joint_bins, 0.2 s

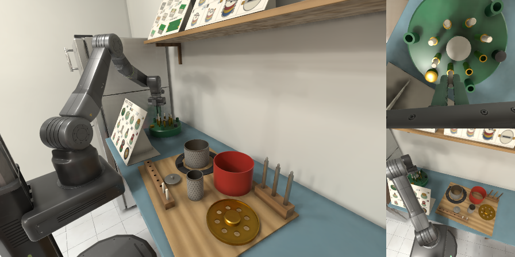R joints -33 54 62 0 64 1, 619 282 147, 0 0 -100, 52 -85 0, 9. Torso joints 500. Base. Camera -14 -732 520, 63 67 -39, 72 -70 -4

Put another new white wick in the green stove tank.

128 132 130 128 122 128 14 128 128 128 128
